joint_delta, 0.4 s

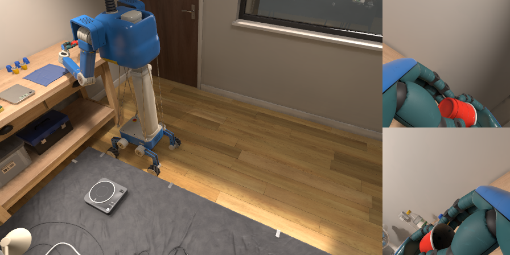R joints 8 12 -6 98 88 -45 21, 570 -48 313, 1 100 0, 100 -1 0, 39, tips 15 17 124, 21 70 126, 4 73 126. L joints 10 11 -13 97 85 -38 23, 570 -7 310, -1 -100 0, -100 1 0, 31, tips 16 -23 125, 21 -68 125, 4 -69 125. Torso joints 715. Base. Camera -1186 1266 1169, 33 -65 -68, -89 -45 0

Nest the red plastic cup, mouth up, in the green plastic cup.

R500500500500501500499485t500505499i500498499m500498500 L504517485500513517502510t500506500i500494500m500495500 B500500500
